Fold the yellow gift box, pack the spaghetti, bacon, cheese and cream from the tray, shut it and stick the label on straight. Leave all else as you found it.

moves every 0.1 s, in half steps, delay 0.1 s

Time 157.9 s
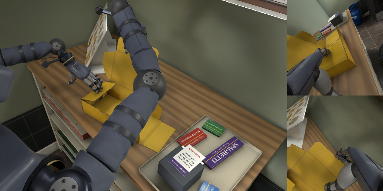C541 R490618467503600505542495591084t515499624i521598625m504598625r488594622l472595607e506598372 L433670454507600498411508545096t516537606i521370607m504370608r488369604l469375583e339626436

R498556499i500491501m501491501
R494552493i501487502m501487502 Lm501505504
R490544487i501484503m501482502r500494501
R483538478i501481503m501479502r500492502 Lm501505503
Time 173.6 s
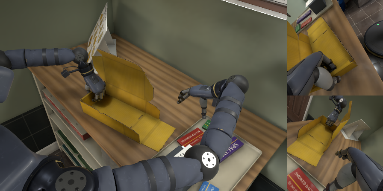C541 R552660414489599509422486561096t515488623i521606624m504606625r488607622l472604602e540631333 L444682451481597514420476555004t515468623i519450622m504449622r488449620l472446609e360623439

hold
Rt518509502i501507497m500503500
Rt548539497i502518491m500516497r499507497l499502499
R502504505t559569479i504531480m500529491r498521491l496506496
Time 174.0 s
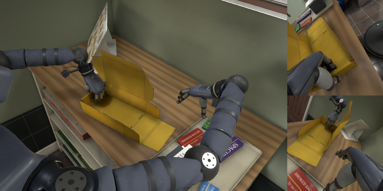C541 R552659414489599509422486561096t519489624i521607624m504607625r488607622l472604602e540631333 L444682451481597514420476555004t515468623i519450622m504449622r488449620l472446609e360623439

Rt537588460i505530477m500537482r496526486l492513490
Rt495581454m501525486r496527482l490514487
Rt477551470i502507493m501514489l492513486
Rt482521488i500503496m500508492r499509491
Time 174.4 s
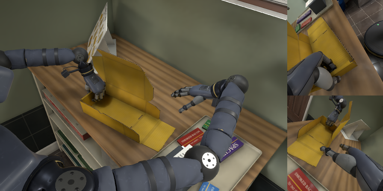C541 R552659414489599509422486561047t577581587i526639602m504646610r484635608l465615595e540631333 L444682451481597514420476555004t515468623i519450622m504449622r488449620l472446609e360623439

Rt490506498i500503496r499504495
R501506507
R501524509499498502500
R497546512501496503500
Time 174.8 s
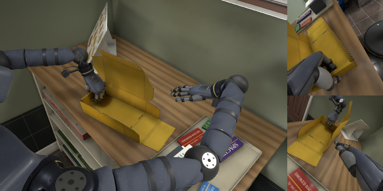C541 R552659414489599509422486561029t556603576i526641601m504653602r482644598l461620589e540631333 L444682451481597514420476555004t515468623i519450622m504449622r488449620l472446609e360623439

R491566516501494503500t500501499e494522504
R488576519501494503500
R485578522501494503500
R482578523503496503500
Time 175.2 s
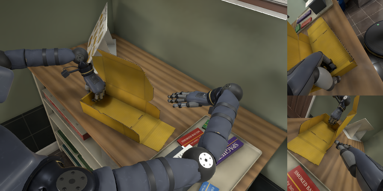C541 R550672416487599510420484558028t556604575i526641600m504653602r482645597l461620589e539636335 L444682451481597515420476555004t515468623i519450622m504449622r488449620l472446609e360623439

R480568522503496503500t501500500
R477554521
R471540519501498503500
R467530519501500503500
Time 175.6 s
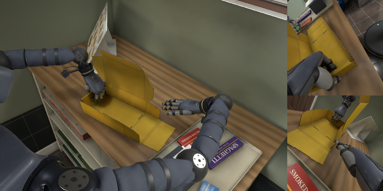C541 R545686420484598511419481555029t557603575i526641600m504653602r482645597l461620589e536643338 L444682451481597514420476555004t515468623i519450622m504449622r488449620l472446609e360623439

R467520517t498501500
R471512514501500503500
R475508507e505502487
R481504499500502500500t501500500e508500480
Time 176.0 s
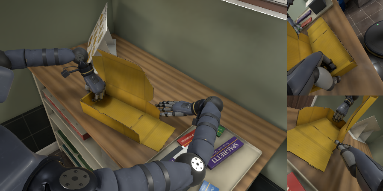C541 R538690423483598512419479555028t556604575i526641600m504653602r482645597l461620589e535647337 L444682451481597514420476555004t515468623i519449622m504449622r488449620l472446609e360623439

R482502486e512504466
R479504477500502500500i501502497
R477504471499504502500t499500500i502503496
R473504470499504502500t499500500
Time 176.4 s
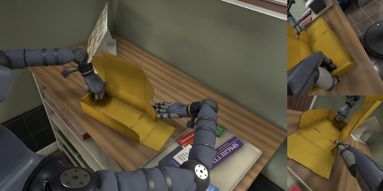C541 R533690420483598512420479556029t557603575i524641600m504653602r482645597l461620589e538647330 L444682451481597514420476555004t515468623i519450622m504449622r488449620l472446609e360623439

R461504467500506500500t499500500i504503495
R451504465500510500500i504504495
R444504469499514502500i504504494
R440502478499518502500i501504495
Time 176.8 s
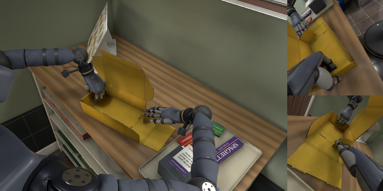C541 R525690412484598513424479561028t555604574i527641600m502653602r482645597l461620588e540648317 L444682451481597514420476555004t515468623i519450622m504449622r488449620l472446609e360623439

R441502496500518500500i499502497m503501499
R445502514500518500500e504492491
R445502525498518499500i499502497
R446498528498516499500
